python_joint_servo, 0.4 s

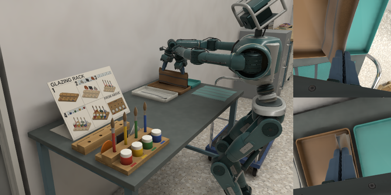R joints 87 34 -84 58 76 -77 -140, 664 -289 131, 31 -5 -95, -26 -97 -4, 2. L joints 88 -20 -92 37 112 -67 -143, 496 -236 132, -10 -49 -87, -22 -84 50, 2. Torso joints 359. Base. Camera 85 1570 614, 34 -87 -35, -93 -36 -1
right.servo_j([1.512, 0.590, -1.470, 1.017, 1.320, -1.339, -2.435])
right.gripper.move(0.002)
left.servo_j([1.538, -0.342, -1.610, 0.650, 1.962, -1.166, -2.490])
left.gripper.move(0.002)
torso.move(0.359)
base.move(0.000, 0.000, 0.000)

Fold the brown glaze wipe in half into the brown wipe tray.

right.servo_j([1.487, 0.551, -1.489, 0.990, 1.286, -1.321, -2.420])
right.gripper.move(0.000)
left.servo_j([1.501, -0.314, -1.618, 0.679, 1.941, -1.140, -2.498])
left.gripper.move(0.000)
